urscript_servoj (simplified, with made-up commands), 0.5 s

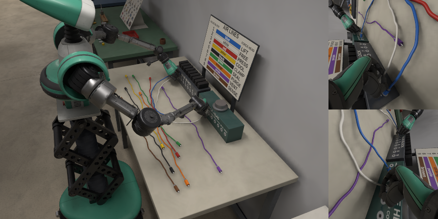R joints 50 35 -60 69 80 -37 -80, 626 -149 40, 54 -8 -84, 13 99 -1, 0, tips 17 38 107, 19 54 109, 7 45 64, -10 43 57, -21 42 51. L joints 73 45 -96 59 130 -36 -120, 626 283 39, 57 10 -82, 4 99 15, 0, tips 17 -35 107, 19 -55 109, 7 -44 64, -11 -43 57, -22 -42 52. Torso joints 321. Base. Camera 6 -1169 982, 27 74 -61, 94 -35 0
right: servoj([0.8810, 0.6036, -1.0393, 1.2022, 1.4028, -0.6456, -1.3921])
right: rq_move(255)
right: set_thumb([0.017, 0.038, 0.107])
right: set_index([0.019, 0.054, 0.109])
right: set_middle([0.007, 0.045, 0.064])
right: set_ring([-0.010, 0.043, 0.057])
right: set_little([-0.021, 0.042, 0.051])
left: servoj([1.2728, 0.7928, -1.6809, 1.0218, 2.2612, -0.6350, -2.0889])
left: rq_move(255)
left: set_thumb([0.017, -0.035, 0.107])
left: set_index([0.019, -0.055, 0.109])
left: set_middle([0.007, -0.044, 0.064])
left: set_ring([-0.011, -0.043, 0.057])
left: set_little([-0.022, -0.042, 0.052])
set_torso([0.321])
set_base([0.000, 0.000, 0.0000])

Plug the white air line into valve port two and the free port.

right: servoj([0.9200, 0.5323, -1.0165, 1.0629, 1.4621, -0.6753, -1.4974])
right: set_thumb([0.018, 0.044, 0.104])
right: set_index([0.020, 0.047, 0.105])
right: set_middle([0.007, 0.045, 0.063])
left: servoj([1.2672, 0.7776, -1.6753, 0.9954, 2.2678, -0.6449, -2.0997])
left: set_thumb([0.018, -0.043, 0.103])
left: set_index([0.021, -0.047, 0.104])
left: set_middle([0.007, -0.045, 0.063])
left: set_ring([-0.010, -0.043, 0.056])
left: set_little([-0.021, -0.042, 0.051])
set_base([0.000, 0.000, -0.0004])
